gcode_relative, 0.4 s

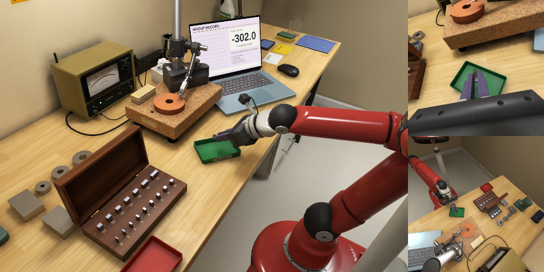R 427 33 822, 77 0 -64, 0 -100 0, 8. Camera 125 685 1411, 37 -67 -64, -85 -52 6

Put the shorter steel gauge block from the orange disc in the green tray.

G91 G1 X2.4 Y-0.2 Z-22.3 A0.4 B-0.1 C0.0 S0.2
